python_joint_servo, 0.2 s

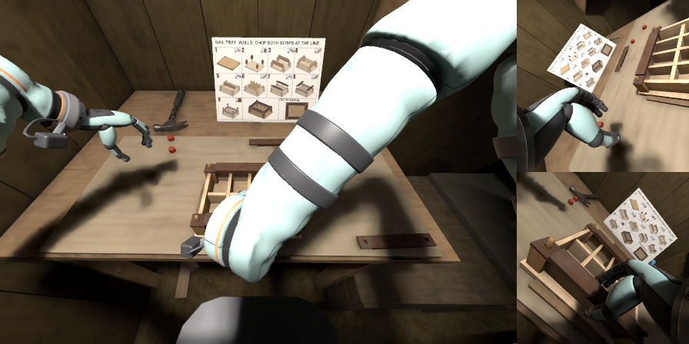R joints 137 25 -103 133 97 -84 166, 322 31 91, 0 2 -100, 100 0 0, 46, tips 13 10 105, 18 68 105, 3 69 105. L joints 40 68 3 124 118 -114 55, 444 280 182, 0 0 -100, -87 50 0, 40, tips 13 -13 105, 18 -66 106, 3 -65 105. Torso joints 223. Base. Head 1 42. Camera 154 3 461, 63 1 -77, 1 -100 0
right.servo_j([2.385, 0.432, -1.794, 2.327, 1.691, -1.471, 2.896])
right.gripper.move(0.046)
right.move_thumb(0.013, 0.010, 0.105)
right.move_index(0.018, 0.068, 0.105)
right.move_middle(0.003, 0.069, 0.105)
left.servo_j([0.702, 1.179, 0.051, 2.161, 2.054, -1.982, 0.966])
left.gripper.move(0.040)
left.move_thumb(0.013, -0.013, 0.105)
left.move_index(0.018, -0.066, 0.106)
left.move_middle(0.003, -0.065, 0.105)
torso.move(0.223)
base.move(0.000, 0.000, 0.000)
head.move(0.009, 0.733)

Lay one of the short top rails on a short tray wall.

right.servo_j([2.395, 0.443, -1.786, 2.328, 1.706, -1.469, 2.883])
right.move_thumb(0.013, 0.009, 0.105)
right.move_middle(0.003, 0.068, 0.105)
left.move_thumb(0.012, -0.013, 0.105)
head.move(0.011, 0.733)
